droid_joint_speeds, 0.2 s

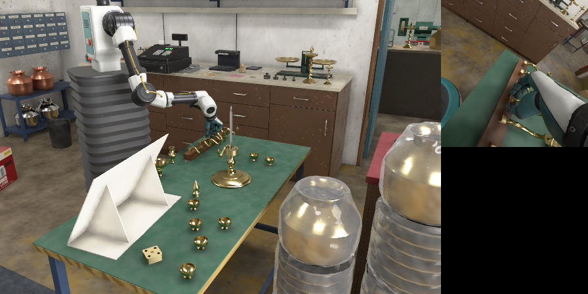R joints -1 26 86 53 -62 -37, 387 -318 56, -13 11 -98, 86 51 -6, 20, tips 16 29 125, 21 63 125, 4 63 125, -9 38 59, -21 38 54. Torso joints 461. Base. Camera -568 -1946 740, 50 79 -37, 84 -53 -1

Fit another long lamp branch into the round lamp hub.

[0.01, 0.00, -0.02, 0.00, 0.01, -0.01, 0.79, 0.000, 0.000, 0.000, 0.000, 0.000, 0.000, 0.000, 0.000, 0.000, 0.000, 0.000, 0.000, 0.000, 0.000, 0.000, 0.000, 0.000, 0.000, 0.00]
